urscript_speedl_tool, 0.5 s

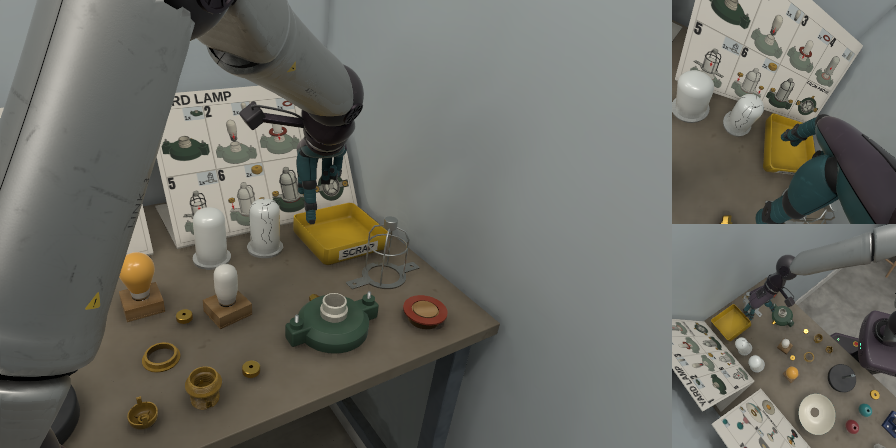R -22 382 728, 0 100 0, -12 0 99, 88, tips 15 -4 125, 23 98 127, 6 100 125, -10 40 65, -21 39 59. Camera 558, 3 50 86, 100 -6 0

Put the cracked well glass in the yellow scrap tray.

speedl(in_tool([0.083, 0.155, 0.013, -0.01, 0.00, -0.13]), a=5)
rq_move(20)
set_thumb([0.000, -0.006, -0.002])
set_index([0.000, -0.001, 0.000])
set_middle([0.001, -0.001, 0.000])
set_ring([0.000, 0.000, 0.000])
set_little([0.000, 0.000, 0.002])
